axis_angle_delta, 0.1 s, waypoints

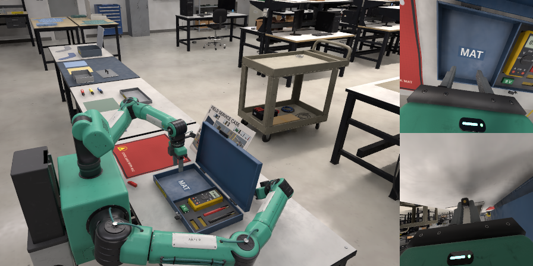R 758 -42 38, 0 77 -64, -100 0 0, 15. L 456 200 119, 0 -1 -100, 7 -100 1, 50. Base. Camera 26 -948 942, 38 80 -46, 91 -42 2

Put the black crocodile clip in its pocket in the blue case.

right position: 0.1 -13.7 2.0; rotation: 0.33 -0.39 0.86 0.1; gripper: 1.3
left position: 0.0 -0.1 0.0; rotation: 0.25 -0.08 -0.96 0.7
base: 0.0 0.0 0.0
